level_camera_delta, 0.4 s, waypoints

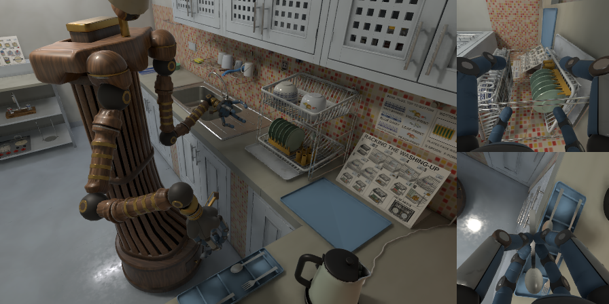R -45 850 696, 39 92 10, 20 2 -98, 10, tips 0 -13 178, 15 0 178, 1 16 178, -16 -1 179. L 62 770 1614, 68 10 -72, -56 70 -43, 129, tips 0 74 179, 74 0 179, 0 -75 179, -74 0 179. Base. Camera 980, 0 54 84, 100 0 0

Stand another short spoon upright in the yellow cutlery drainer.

R540479607475460478490t500502498i497497498m495494497r506504497 L500500500500500500501t500500500i501500500m500500500r499500500 B500500500
